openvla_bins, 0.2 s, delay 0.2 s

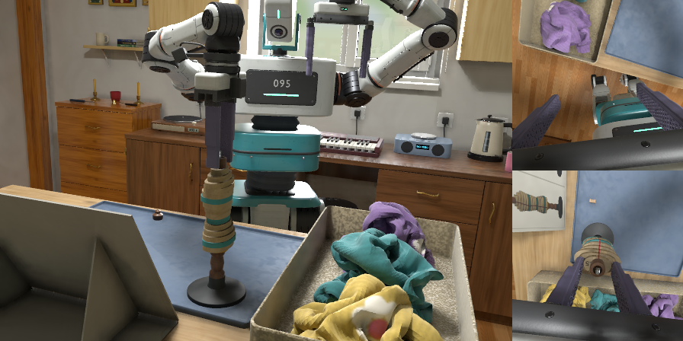R -71 -23 941, -4 97 25, 37 -22 90, 48. L 204 -251 1229, -4 97 25, -100 -2 -8, 128. Base. Camera 514, 4 -97 -25

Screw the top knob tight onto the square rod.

119 123 130 128 128 128 95 128 128 128 128 128 128 255 128 128 128
